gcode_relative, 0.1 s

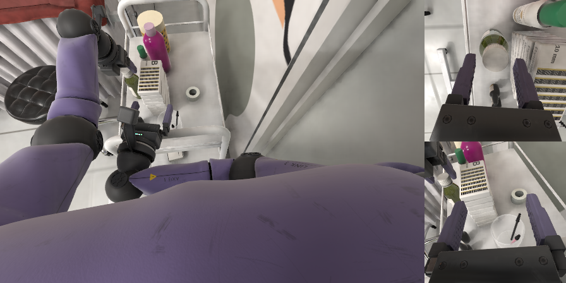R 336 88 899, 95 -26 -18, -26 -96 0, 68. L 513 173 849, 33 -5 -94, -15 -99 0, 43. Camera 98 -8 1264, 35 -6 -93, -17 -99 0

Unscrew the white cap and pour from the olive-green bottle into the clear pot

T2 G91 G1 X0.4 Y-0.1 Z-4.1
